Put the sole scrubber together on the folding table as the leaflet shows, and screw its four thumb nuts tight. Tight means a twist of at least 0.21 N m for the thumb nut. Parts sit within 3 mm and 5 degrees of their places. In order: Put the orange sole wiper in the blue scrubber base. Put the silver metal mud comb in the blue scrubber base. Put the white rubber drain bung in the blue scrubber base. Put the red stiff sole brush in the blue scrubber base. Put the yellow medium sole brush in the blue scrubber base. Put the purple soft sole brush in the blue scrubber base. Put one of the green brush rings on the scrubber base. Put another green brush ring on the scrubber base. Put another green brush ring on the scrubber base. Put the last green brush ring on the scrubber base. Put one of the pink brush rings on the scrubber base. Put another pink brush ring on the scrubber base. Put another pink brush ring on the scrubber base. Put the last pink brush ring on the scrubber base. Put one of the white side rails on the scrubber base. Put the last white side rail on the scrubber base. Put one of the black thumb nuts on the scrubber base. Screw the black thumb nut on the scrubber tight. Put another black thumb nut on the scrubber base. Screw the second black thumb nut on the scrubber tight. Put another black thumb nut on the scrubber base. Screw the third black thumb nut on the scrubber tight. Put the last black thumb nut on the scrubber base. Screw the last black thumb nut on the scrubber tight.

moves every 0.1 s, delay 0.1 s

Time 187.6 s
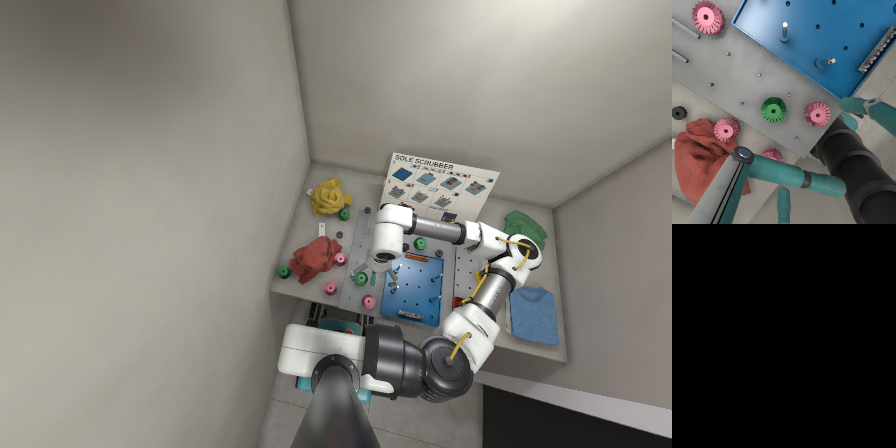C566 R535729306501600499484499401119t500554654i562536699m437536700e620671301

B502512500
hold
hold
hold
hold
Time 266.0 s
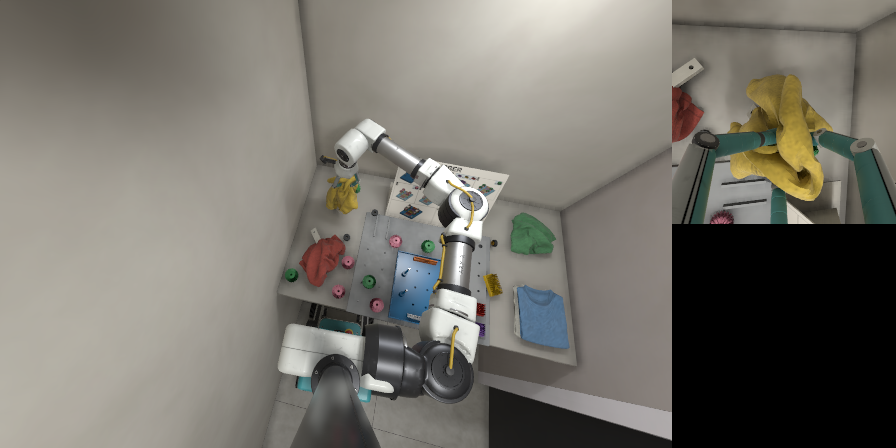C566 R505728397494598519565489575008t500496698i502511698m485501699e581654328

R499496500501482496500
R500496499501482496500
R500496500500482496500
R499496500500482497500
R499496500500482497500
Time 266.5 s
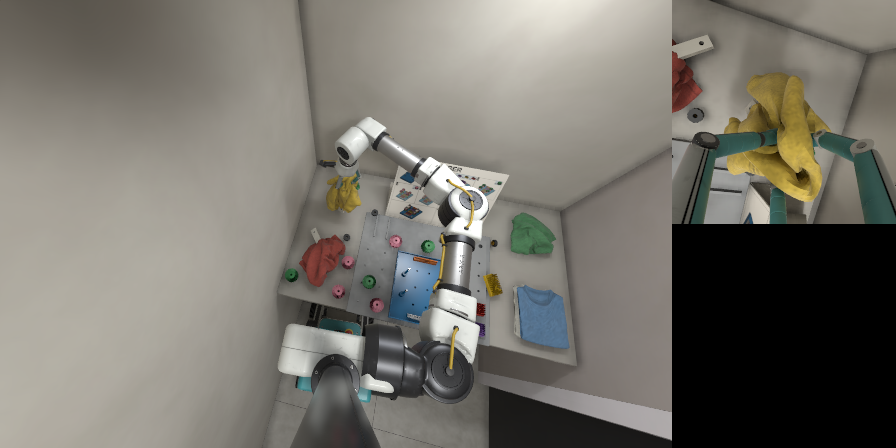C566 R505727397494598518543486589008t500496698i501512697m485500699e581653328

R499495499500482497500
R499495499500482496500
R499496499500482496500
R499496499501482497500
R500497499501482497500i478475485
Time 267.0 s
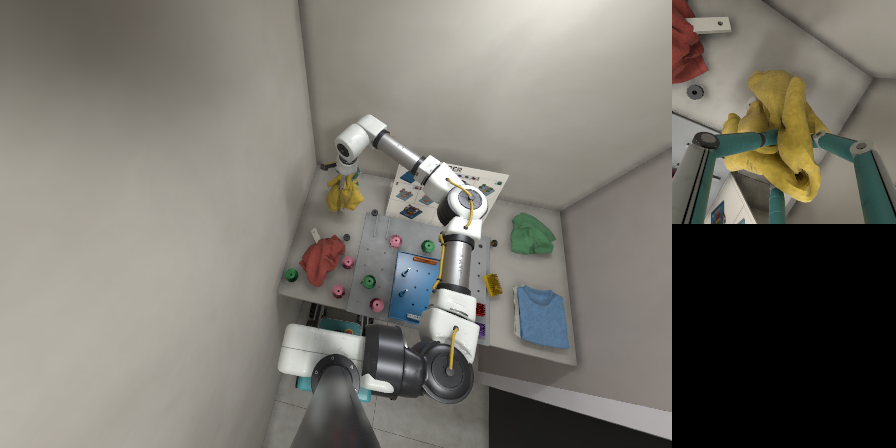C566 R505726397494598517521485597008t500497698i500512697m484499699e580653328

R500496499501482497500
R500496500500482497500
R499496500500482496500
R499496500500482496500
R499496499500482496500
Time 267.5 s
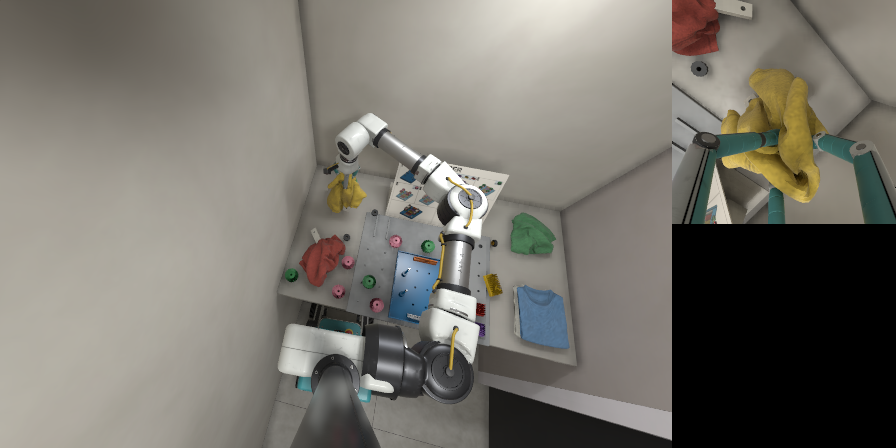C566 R506725396494599516496484599008t500497697i499512697m484498699e580652328

R500496499500482497500
R500496499501482497500
R500496500501482497500
R499496500501483497500
R499496500500484497500
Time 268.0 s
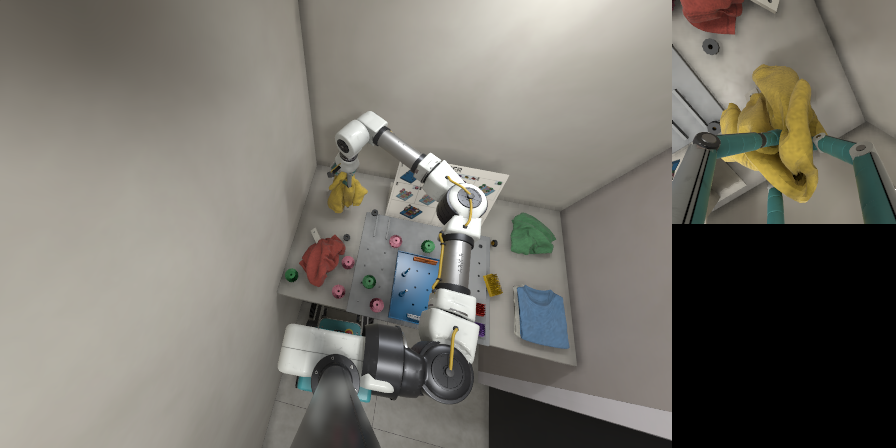C566 R506724396494599515468484593008t500498697i497513696m484497699e579651328

R499496499500485497500
R499496499500487497500
R499497499500489498500
R499497499500492498500
R499497499500494499500
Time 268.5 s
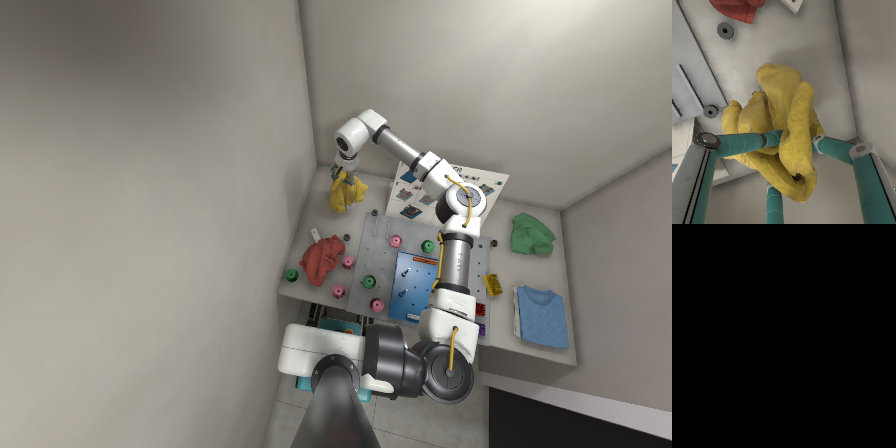C566 R507724396495599514450486585009t500498697i496513696m484496699e578650329

hold
hold
hold
hold
hold
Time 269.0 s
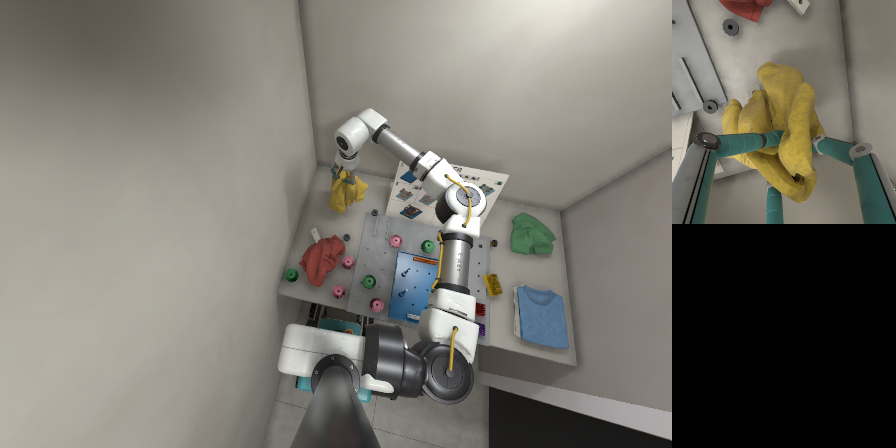C566 R507723396495599513447486583009t500499697i495513696m484495699e578650329

hold
hold
hold
hold
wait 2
R498499499500502500500
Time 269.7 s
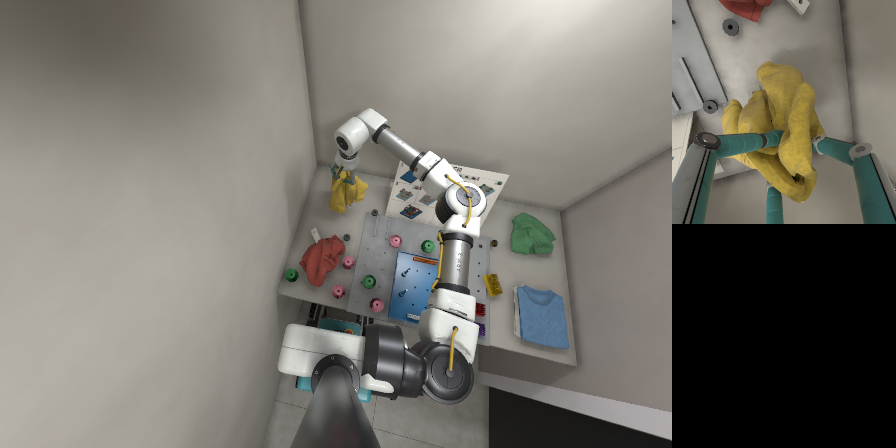C566 R507723396495599513447486583009t500499697i495513696m484495699e578650329

R497499499500506501500
R497499499500510502500
R497499499500513502500
R498499499500516503500
R497500499500518503500
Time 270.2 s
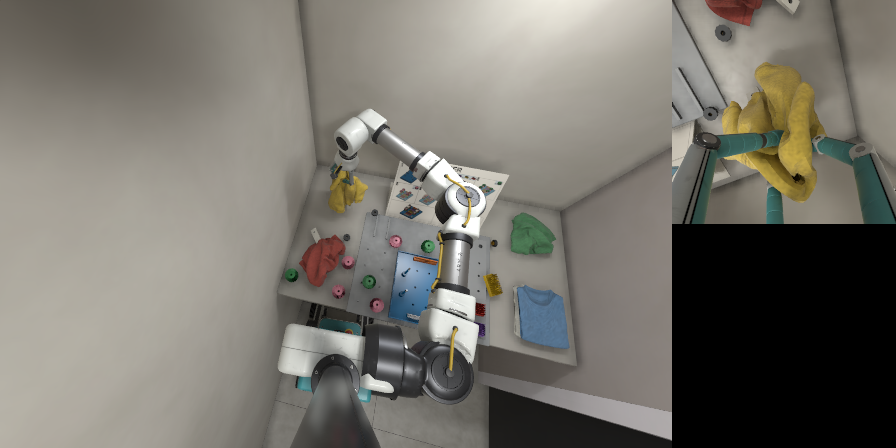C566 R506723396495599514458485590009t500498697i496513696m484496699e578650329

R496500499500519504500
R496500499500519504500
R496499499500519504500
R496499498499520503500
R496499498499520503500
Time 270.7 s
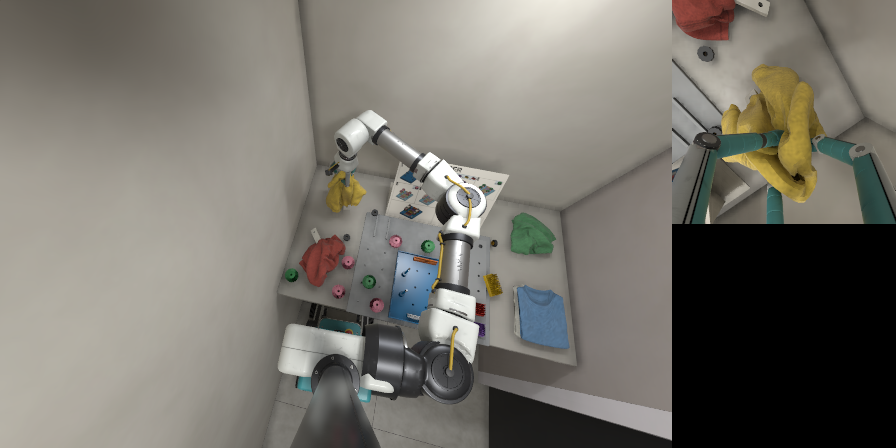C566 R505724397493599515485484597008t500498697i496513696m484496699e578651329

R496499498499520504500
R496500499500520504500
R496500499500520504500
R496500499500519504500
R496499499500519504500
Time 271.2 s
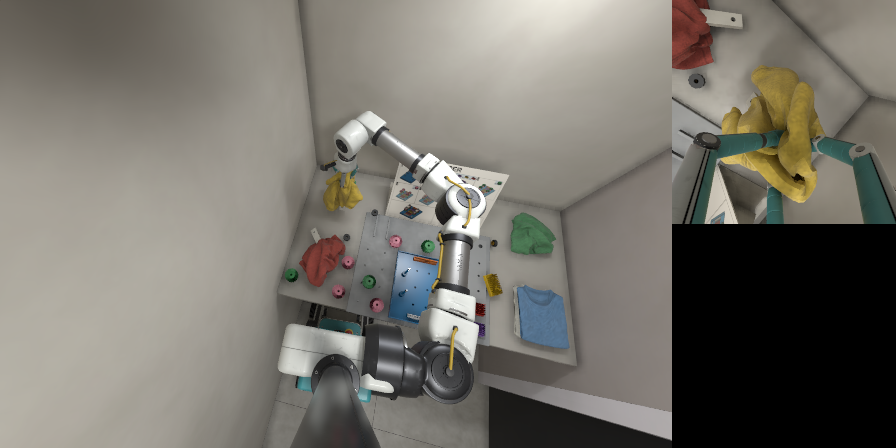C566 R503724397492598516513485598008t500498697i496513696m484496699e579652328

R496499499500519503500
R497499498499520503500
R496500498499520503500
R496500498499520504500
R496500498500520504500
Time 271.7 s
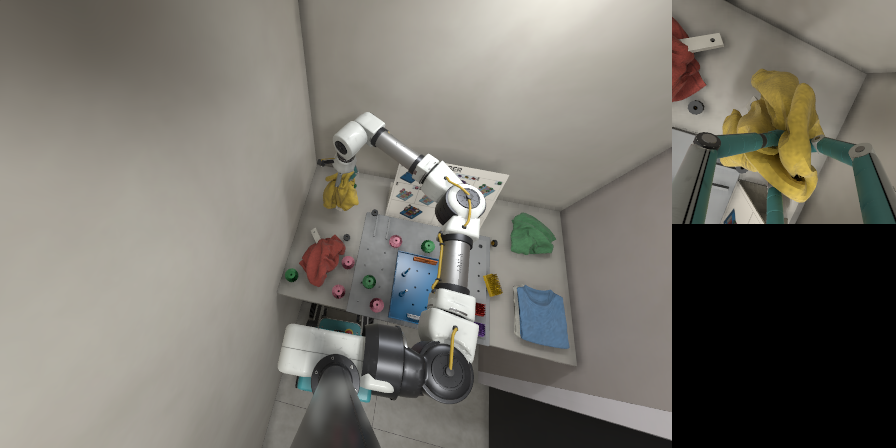C566 R502724397492598517540487591008t500498697i495513695m484496699e579652328

R496499498500520504500
R496499498500520504500
R496499499500519504500
R496499499500519504500
R496499499499519503500
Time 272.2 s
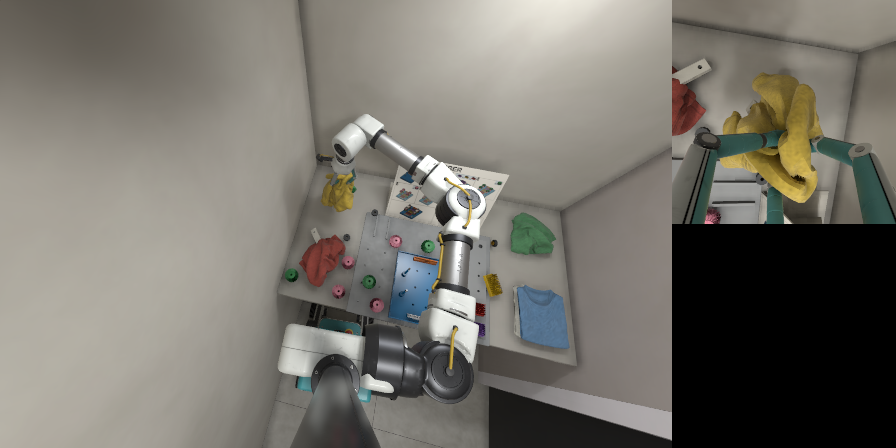C566 R501724397491598519563490577008t500499697i494513695m484496699e579653328

R496499498499520503500
R495499498499520504500
R496499498500520504500
R496499499500520504500
R496499499500520504500
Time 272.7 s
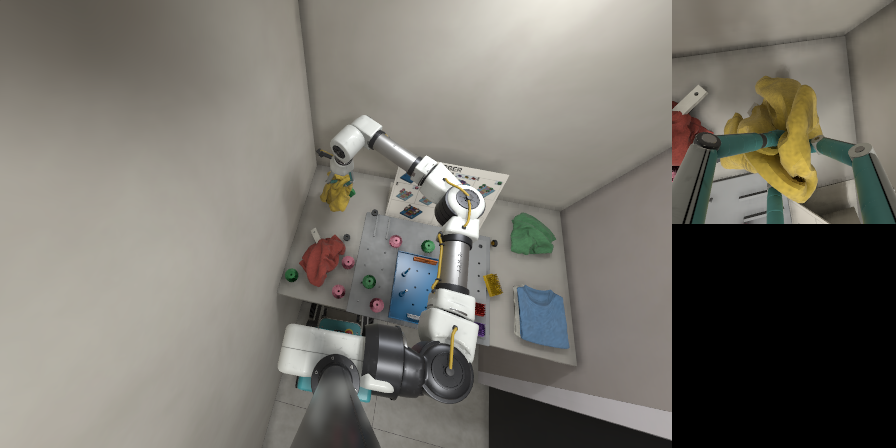C566 R501725398492598521582495557008t500499697i494512695m484496699e579653328

R496500499500520504500
R496500499500520503500
R496499499499519503500
R496499498499519504500
R495499498499520504500
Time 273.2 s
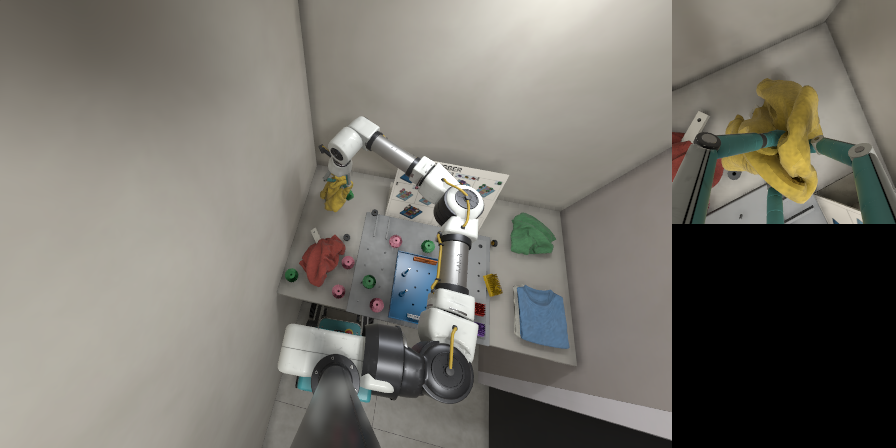C566 R500725398493597522594499535008t500499697i494512695m484496699e578653329

R496500498500520504500
R496499499500520503500
R496499499500518503500
R497499498500516503500
R497499498500514503500
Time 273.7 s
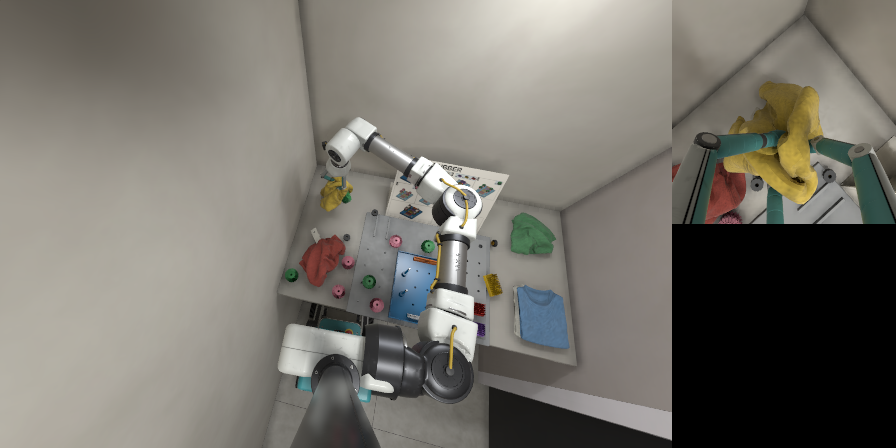C566 R499725398494597523600504509008t500499697i494512695m484496699e577654329

R498499498500512502500
R498499499500509502500
R497499499499507501500
R498499499
hold
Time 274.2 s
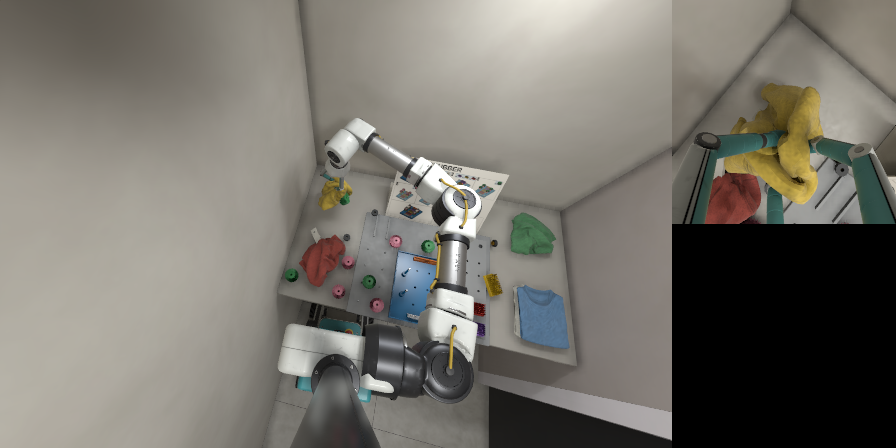C566 R499725398494597523600507494008t500499697i494512694m485496699e577654329

hold
hold
hold
hold
hold
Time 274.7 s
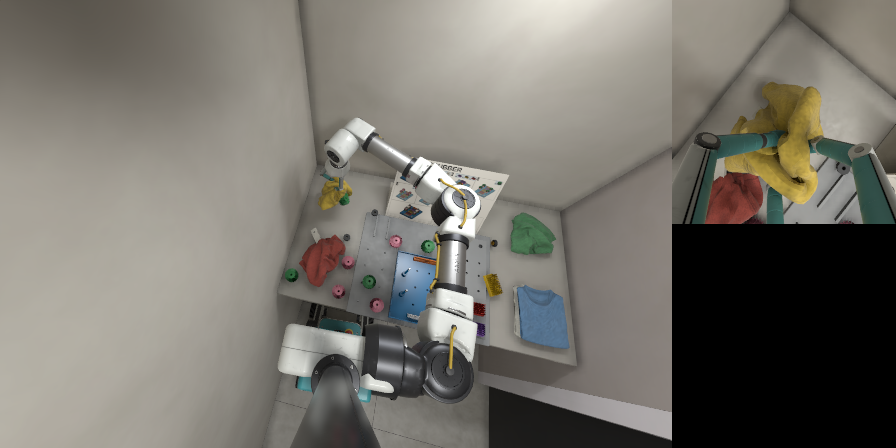C566 R499725398494597523599507493008t500499697i494512694m485496699e577654329

hold
hold
R499499499501498500500
R499500499501495499500
R499501499501491498500
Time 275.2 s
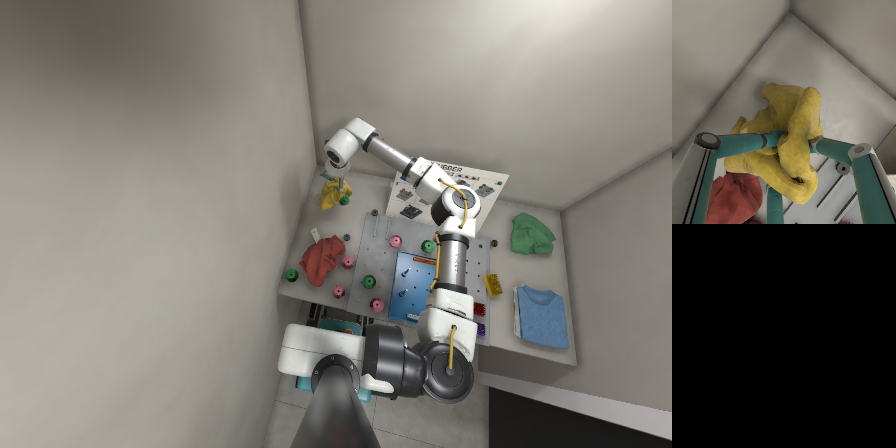C566 R499725398494597524600507494008t500499697i494512694m485495699e577654329

R499501499501489497500
R498501499501486496500
R498501499501485496500
R499502499501483496500
R499502499501483496500t500522490
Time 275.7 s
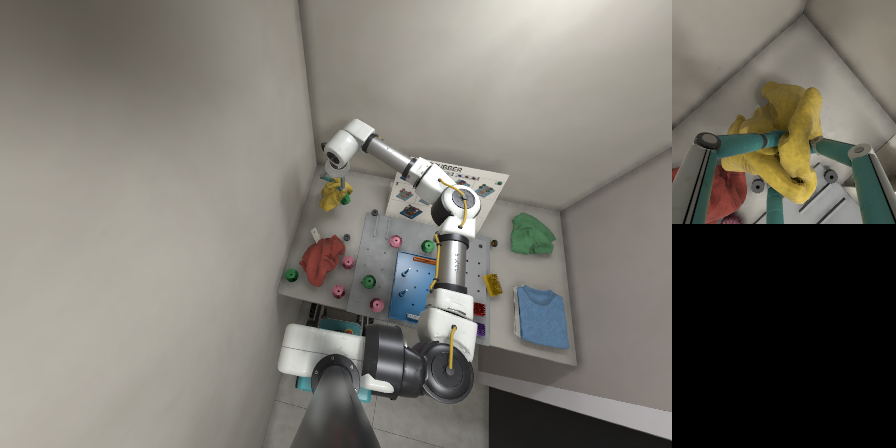C566 R498726398494597524599503512008t500499697i493512694m485495698e577654329

R499503499501483496500
R499503499501483496500
R499503499501483496500
R499502499501483496500m539492483
R499503499502483496500
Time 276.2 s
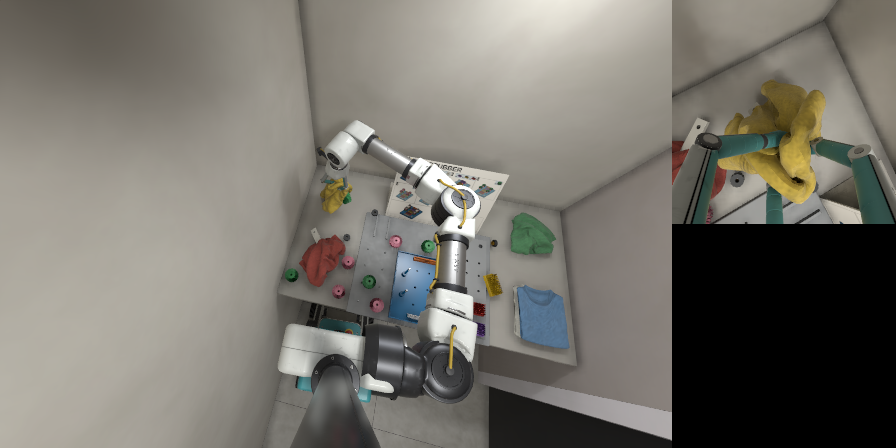C566 R498728398494597524593497538008t500500696i492513694m485494698e577654329

R499503499502482496500
R499503499502482495500i486474488
R499503499501483495500t500521490
R499502499501483496500
R499502499501483496500t500521490
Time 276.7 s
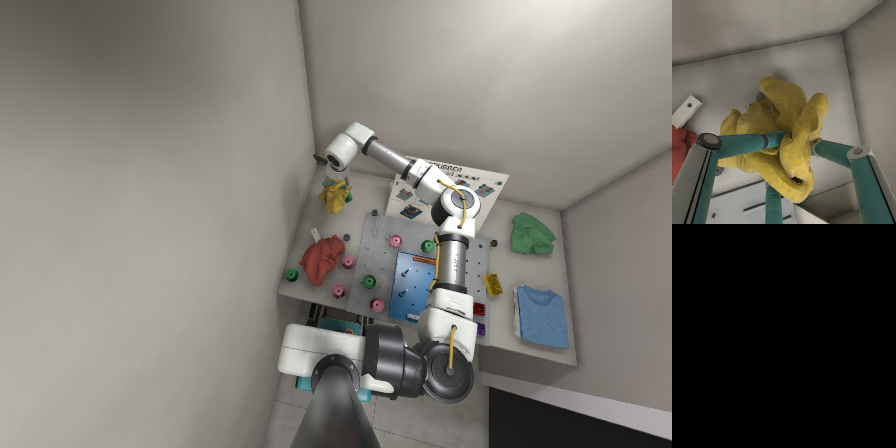C566 R498730398494597524580490559009t500501696i490512694m485493698e577655329

R499502499501483496500
R499503498501483496500t500521490
R499503498501483496500i487474489
R499503499501482495500
R499503499502482495500m538494483
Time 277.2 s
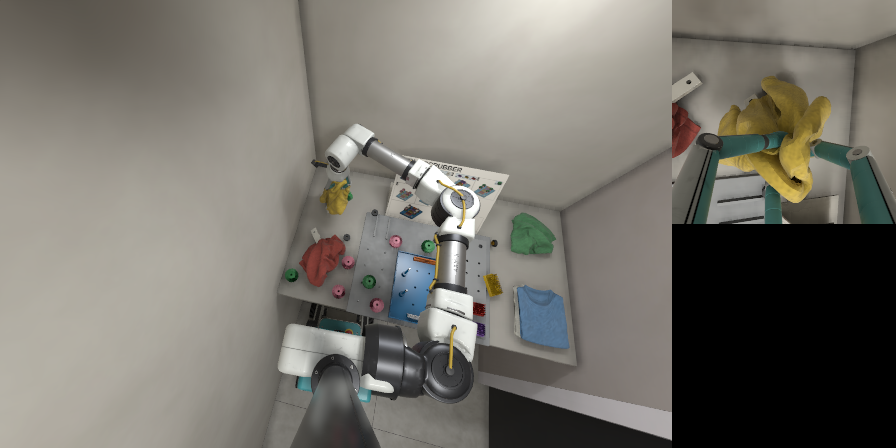C566 R498732397494597524563485576010t500501696i489512693m486492698e577655329

R499504499502483496500
R500507499501487497500
R501510500501491498500m538495483
R501511501500495498500
R500510501500497499500
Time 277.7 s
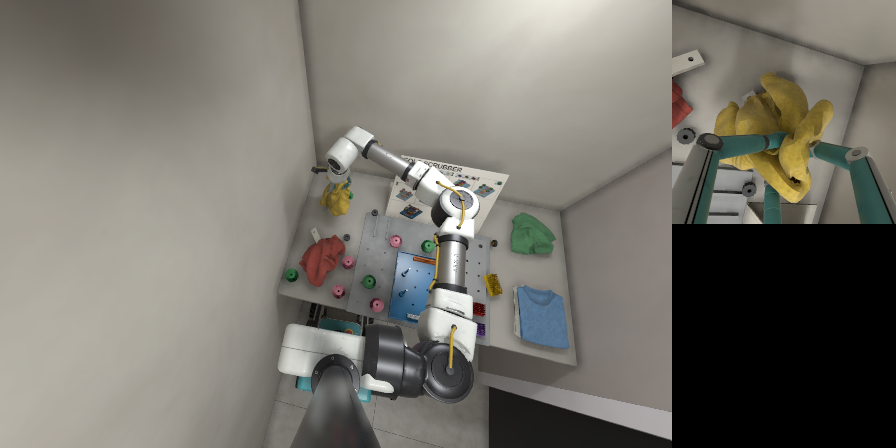C566 R498735397493597524548482586011t500502696i488512693m486491698e577656329

R499508501t500520491
R499506500
hold
Rt500520491
hold
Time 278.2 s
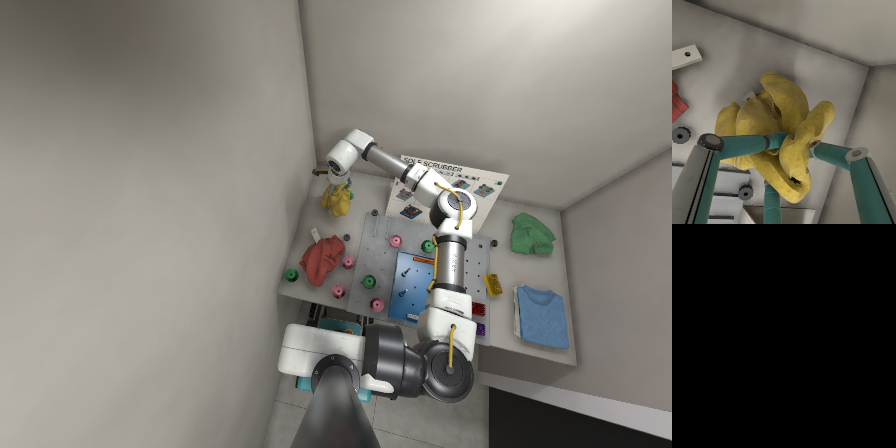C566 R498738398494597524546482587012t500503696i488513693m486491697e576658329

hold
Rm538495484
hold
Ri489473489
R499500500501501500500t500520491
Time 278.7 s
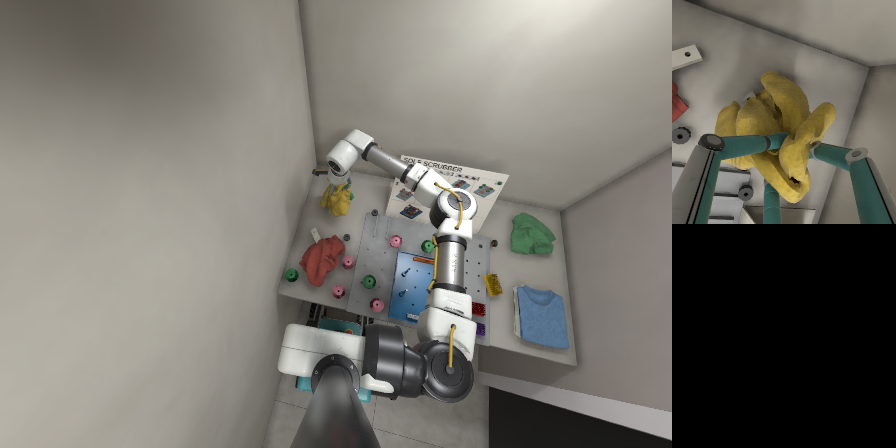C566 R498738398494597524546482587012t500503696i487513693m487490697e576658329

R500501501501502500500
R500504503501503500500
R501506506501504501500t500520491i490473490m537497484
R501509508501504501500i490473490
R502511509502505501500
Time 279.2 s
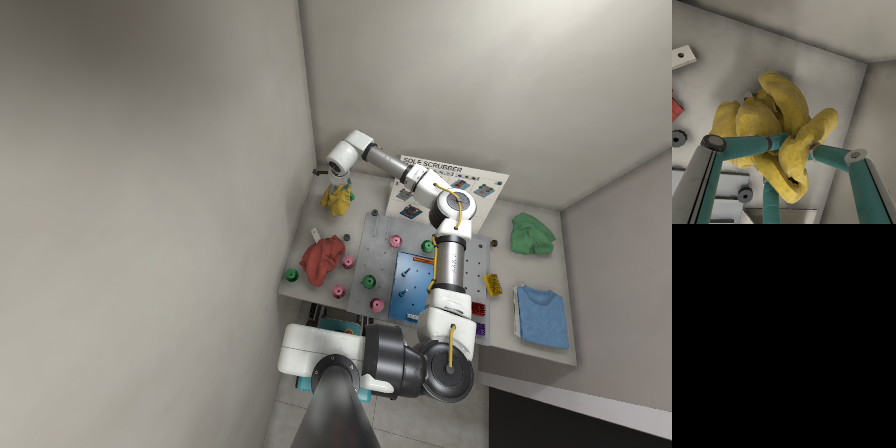C566 R499740399494597525549481585015t500506696i485513692m490488696e576658329

R502511509502506501500i491473490m536497484
R502511510502506501500t500519491i492473491
R501510510502506502500m534500486
R501511510502506501500i493474492
R501511510502506501500t500518491m533501487
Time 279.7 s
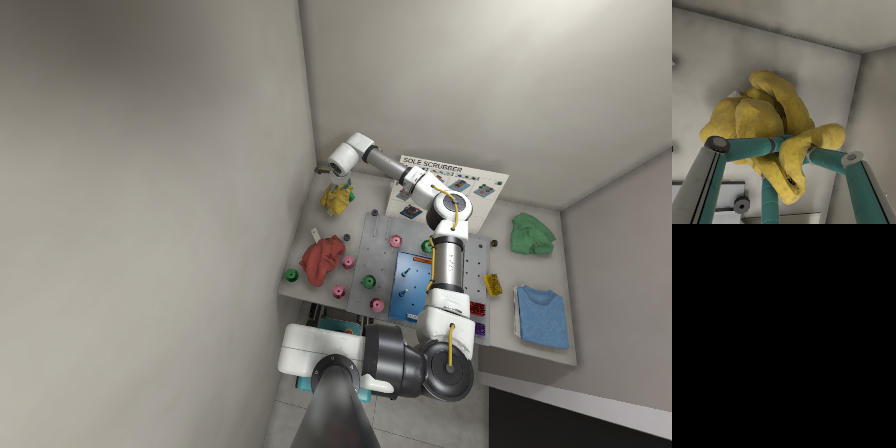C566 R500745404494596528557480580020t500509695i480511690m495483694e575662329

R501511510502506501500i494474492
R502511510502506501500
R502512510502505501500
R502513509502504501500t500517491
R501514508502503501500
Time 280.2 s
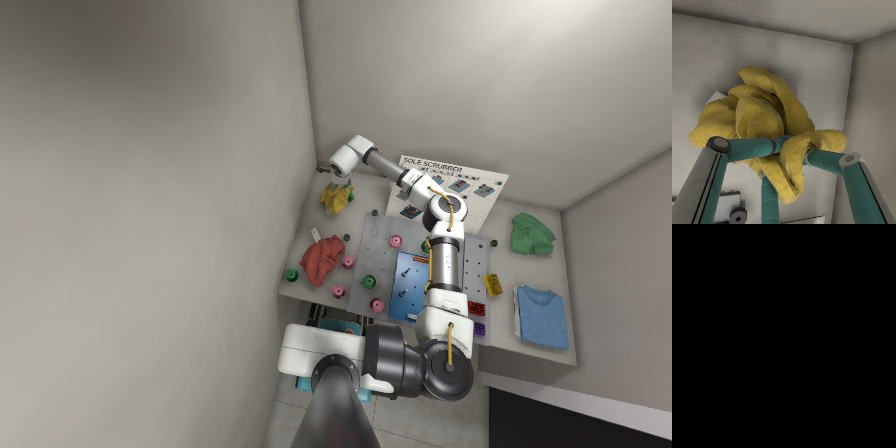C566 R501750409495595530563480575022t500510695i478510689m497482693e573665329

R501515507
R501514507
R500514507
R500514507
R499514507
